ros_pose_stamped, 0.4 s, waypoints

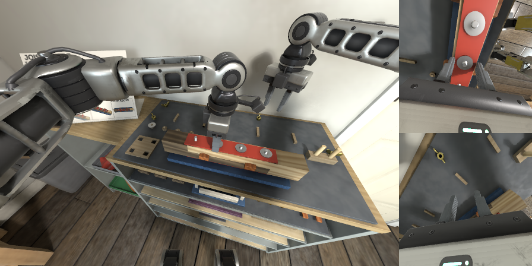R 521 -260 162, 0 0 -100, -74 -67 0, 38. L 394 -55 111, 0 0 -100, -97 26 0, 46. Base. Head 0 45. Camera 121 0 421, 71 0 -71, 0 -100 0
right_pose: {position: {x: 0.5205, y: -0.2597, z: 0.1617}, orientation: {x: 0.913, y: -0.407, z: -0.001, w: 0.002}}
right_gripper: {position: 0.0377}
left_pose: {position: {x: 0.3940, y: -0.0552, z: 0.1108}, orientation: {x: -0.608, y: 0.794, z: -0.001, w: 0.002}}
left_gripper: {position: 0.0457}
base: {forward: 0.0000, left: 0.0000, turn_left: 0.000}
head: {pan: -0.001, tilt: 0.786}

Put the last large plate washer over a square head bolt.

right_pose: {position: {x: 0.5205, y: -0.2596, z: 0.1618}, orientation: {x: 0.913, y: -0.407, z: -0.001, w: 0.002}}
left_pose: {position: {x: 0.4201, y: -0.0115, z: 0.1491}, orientation: {x: -0.703, y: 0.711, z: 0.002, w: 0.000}}
